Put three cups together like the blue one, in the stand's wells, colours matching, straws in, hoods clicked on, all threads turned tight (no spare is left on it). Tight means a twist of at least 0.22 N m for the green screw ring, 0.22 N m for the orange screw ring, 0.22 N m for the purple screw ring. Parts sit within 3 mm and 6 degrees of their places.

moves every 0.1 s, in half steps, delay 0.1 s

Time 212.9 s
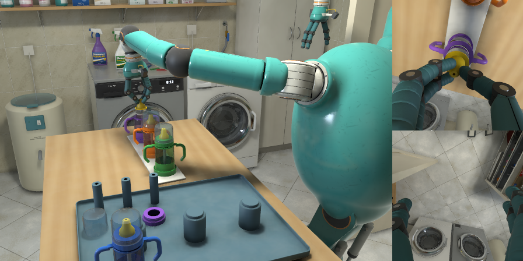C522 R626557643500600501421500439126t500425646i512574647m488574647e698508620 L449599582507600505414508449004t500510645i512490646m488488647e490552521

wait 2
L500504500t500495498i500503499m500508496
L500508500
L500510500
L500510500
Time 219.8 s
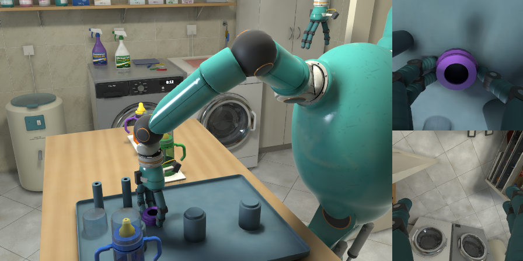C522 R627557643500600501421500439126t500425646i512574647m488574647e697508620 L472637454499600501552501414054t500534645i512464647m488464646e530531440

Lt500478494i500523495m500516497
hold
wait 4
L502490499
L501470502e516496492
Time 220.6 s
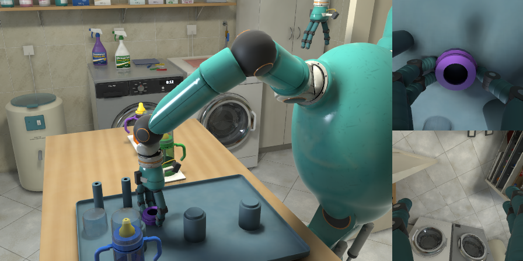C522 R627557643500600501421500439126t500425646i512574647m488574647e697508620 L472637454499600501552501414052t500533645i512464646m488465646e530532441

L496444507e524492489
L493420514500502500500e528486490
L488410526e522484496
L480412543500504500500e505488503
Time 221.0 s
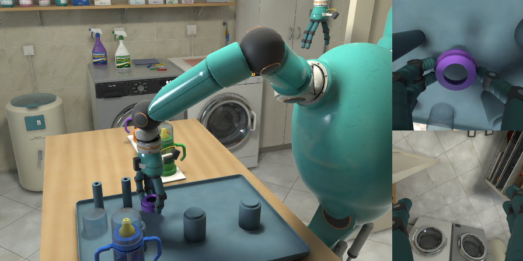C522 R627557643500600501421500439126t500425646i512574647m488574647e698507620 L471623456500600500551500414052t500533645i512464646m488465646e536529438

L472430559499506498500e484496510
L464452576499508498500e461504519
L459468587500510500500e449510526
L459474594500510500500e444514531
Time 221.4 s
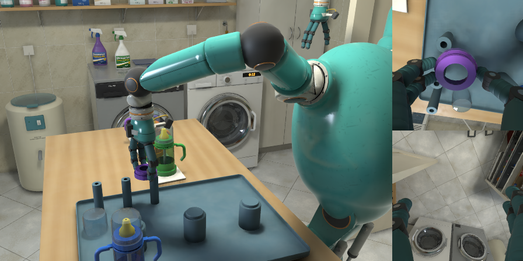C522 R627557643500600501421500439126t500425646i512574647m488574647e697507620 L466610468500600500547500412052t500533645i512464646m488465646e532528441

L461478595500510500500e443516534
L463476595500510500500e441518536
L467476594500508500500e442520540
L469478593500508500500e443522544
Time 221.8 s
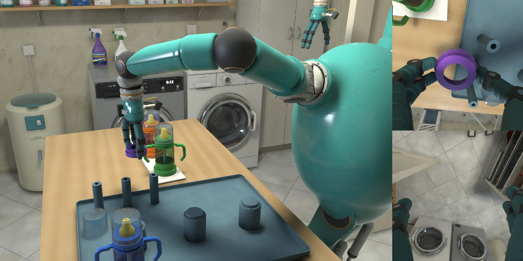C522 R627557643499600501421500439126t500425646i512574647m488574647e698507620 L457604488500600500540500409052t500533645i512464646m488465646e519532448

L472478596501510502500e444524548
L474476598501510502500
L479478599500510500500
L483476598500510500500
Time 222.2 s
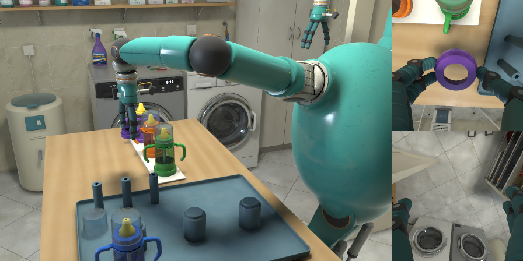C522 R627557643500600501421500439126t500425646i512574647m488574647e697507620 L451599509500600500534500406052t500533645i512464646m488465646e507537459

L485476599500510500500
L489476598500508500500
L493478599501508502500
L496482600501510502500
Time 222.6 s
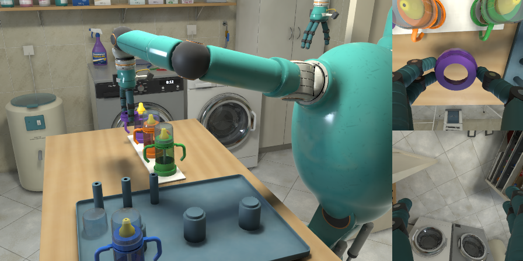C522 R626557643500600501421500439126t500425646i512574647m488574647e697507620 L448594531501600500527500404052t500533645i512464646m488465646e496542474

L498488602500510500500
L501496603500510500500
L503502603500510500500
L504508602500510500500
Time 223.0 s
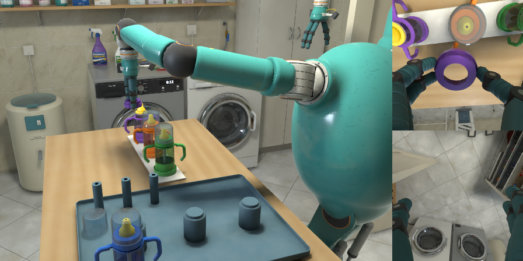C522 R626557643500600501421500439126t500425646i512574647m488574647e697507620 L448591554500600500520500402052t500533645i512464646m488465646e490545493

L506510600501510502500
L506512594501508502500
L506514577502506501500
L505520557502506499500
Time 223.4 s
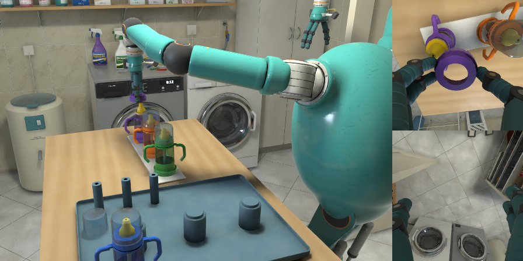C522 R627557643500600501421500439126t500425646i512574647m488574647e697507620 L449593577500600500513500401052t500533645i512464646m488465646e490548517

L502516531
L501508512
L501502502501500502500
hold
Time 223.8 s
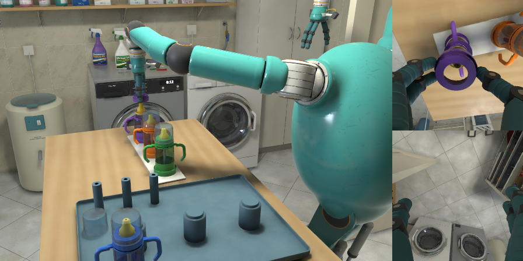C522 R626557643500600501421500439126t500425646i512574647m488574647e697507620 L450596584500600500511500401052t500533645i512464646m488465646e491549521

L499500498
hold
L500502500
L499516498
L499530496
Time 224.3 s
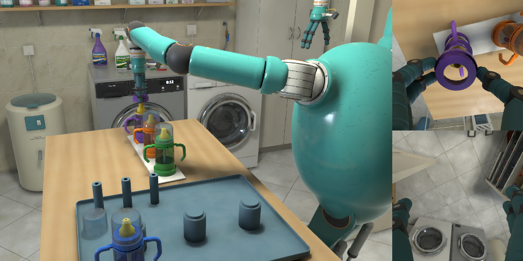C522 R627557643500600501421500439126t500425646i512574647m488574647e697507620 L450596583500600500511500401052t500533645i512464646m488465646e491549521

L499534498
L500530500
L502522499
L502514499
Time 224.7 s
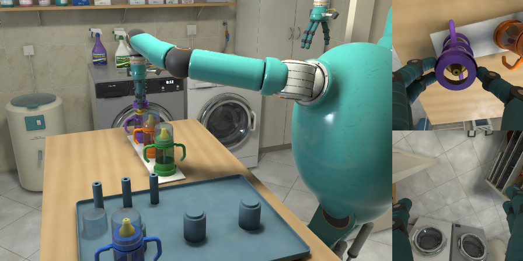C522 R626557643500600501421500439126t500425646i512574647m488574647e697507620 L450603583500600500511500401052t500533645i512464646m488465646e490552520

L500508500
hold
hold
hold
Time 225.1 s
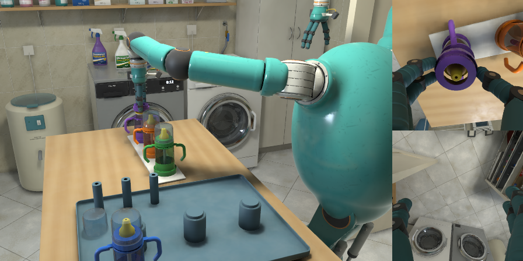C522 R627557643500600501421500439126t500425646i512574647m488574647e697507620 L450605583500600500511500401052t500533645i512464646m488465646e490553519

L500500500
L500502500
L500506500
L502506499
L500506500
L499504498
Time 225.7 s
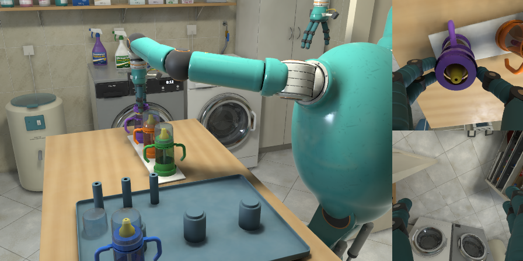C522 R626557643500600501421500439126t500425646i512574647m488574647e697507620 L450606583500600500510500401052t500533645i512464646m488465646e490554519

L499506498
L500506500
L500506500
L500506500
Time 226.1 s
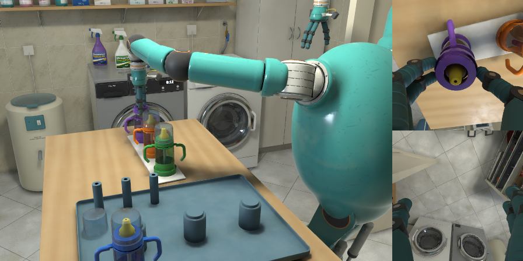C522 R627557643500600501421500439126t500425646i512574647m488574647e697507620 L450607583500600500511500401052t500533645i512464646m488465646e490554519

L499506498
L500506500
L500504500
hold
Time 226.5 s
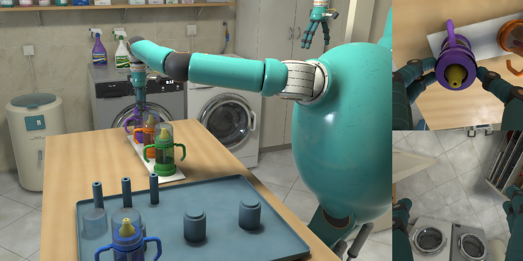C522 R627557643500600501421500439126t500425646i512574647m488574647e697507620 L450609583500600500511500401052t500533645i512464646m488465646e490555519

hold
L500500500
hold
L500502500
L500506500
L500508500
L500508500
